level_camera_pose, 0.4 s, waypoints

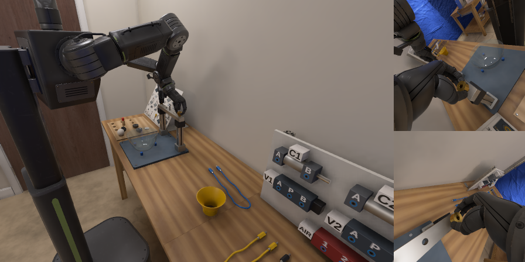R -84 359 957, 0 100 0, 85 0 -53, 18, tips 13 25 104, 20 56 105, 5 56 105, -9 36 46, -19 36 42. L -209 359 1148, 0 100 0, -23 0 97, 18, tips 12 -25 104, 20 -56 105, 5 -54 104, -9 -36 47, -18 -35 43. Base. Camera 590, 1 44 90, 100 -2 0
R479590489500600500585500447018t500500500i500500500m500500500r500500500l500500500 L448590537500600500477500597018t500500500i500500500m500500500r500500500l500500500 B500500500

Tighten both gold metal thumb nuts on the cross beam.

R479590489500600500597500522025t499496500i500504500m500504500 L448590538501600500415500553024t500504500i500496500m500497500l501501501
